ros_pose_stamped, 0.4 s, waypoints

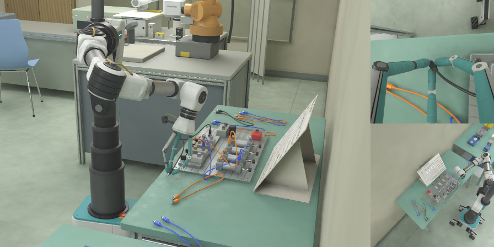R 380 -348 37, -22 -26 -94, 62 71 -34, 10, tips 0 -12 199, 11 5 199, -9 5 199. Base. Camera 688 -1800 787, -16 92 -36, 98 19 3
pose: {position: {x: 0.3797, y: -0.3478, z: 0.0366}, orientation: {x: -0.347, y: -0.922, z: 0.162, w: 0.060}}
gripper: {position: 0.0103}
thumb: {thumb_x: 0.0000, thumb_y: -0.0120, thumb_z: 0.1987}
index: {index_x: 0.0108, index_y: 0.0053, index_z: 0.1991}
middle: {middle_x: -0.0094, middle_y: 0.0048, middle_z: 0.1993}
base: {forward: 0.0000, left: 0.0000, turn_left: 0.000}

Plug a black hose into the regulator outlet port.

pose: {position: {x: 0.3791, y: -0.3479, z: 0.0421}, orientation: {x: -0.347, y: -0.922, z: 0.162, w: 0.061}}
gripper: {position: 0.0000}
thumb: {thumb_x: 0.0000, thumb_y: -0.0101, thumb_z: 0.1979}
index: {index_x: 0.0058, index_y: 0.0043, index_z: 0.1975}
middle: {middle_x: -0.0048, middle_y: 0.0039, middle_z: 0.1980}
base: {forward: -0.0008, left: 0.0000, turn_left: 0.000}
